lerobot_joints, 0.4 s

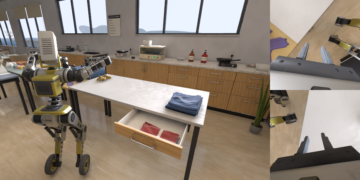R joints 128 54 -116 119 -73 81 -31, 389 -211 985, 9 1 -100, 100 0 9, 42. L joints 122 23 -108 108 -68 75 -11, 387 43 985, 9 -2 -100, -100 -1 -9, 41. Torso joints 350. Base. Camera -1147 -744 1448, 93 1 -37, 1 -100 1
{"right_j1.pos": 127.7, "right_j2.pos": 53.6, "right_j3.pos": -116.4, "right_j4.pos": 118.7, "right_j5.pos": -72.6, "right_j6.pos": 81.2, "right_j7.pos": -30.6, "right_grip.pos": 38, "left_j1.pos": 122.0, "left_j2.pos": 22.7, "left_j3.pos": -107.9, "left_j4.pos": 108.4, "left_j5.pos": -68.0, "left_j6.pos": 75.4, "left_j7.pos": -10.5, "left_grip.pos": 38, "t1.pos": 349.6, "forward.pos": 0.0, "left.pos": 0.0, "turn_left.pos": 0.0}

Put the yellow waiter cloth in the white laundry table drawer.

{"right_j1.pos": 127.7, "right_j2.pos": 53.5, "right_j3.pos": -116.4, "right_j4.pos": 118.7, "right_j5.pos": -72.6, "right_j6.pos": 81.3, "right_j7.pos": -30.6, "right_grip.pos": 38, "left_j1.pos": 122.0, "left_j2.pos": 22.8, "left_j3.pos": -108.0, "left_j4.pos": 108.5, "left_j5.pos": -68.1, "left_j6.pos": 75.4, "left_j7.pos": -10.5, "left_grip.pos": 38, "t1.pos": 349.6, "forward.pos": 67.2, "left.pos": -8.3, "turn_left.pos": -12.9}
